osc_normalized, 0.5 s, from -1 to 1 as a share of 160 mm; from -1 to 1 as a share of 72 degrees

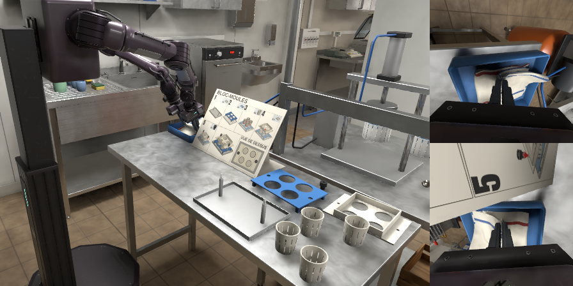R 628 -48 914, 36 10 -93, -93 3 -36, 2. L 633 58 911, 34 -25 -91, 93 -4 36, 2. Base. Camera -347 -1293 1501, 61 69 -39, 76 -65 4

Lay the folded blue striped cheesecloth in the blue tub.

[-0.173, -0.003, -0.121, 0.018, 0.034, 0.038, 0.65, -0.191, -0.006, -0.109, 0.018, 0.034, 0.038, 0.65, 0.000, 0.000, 0.000]
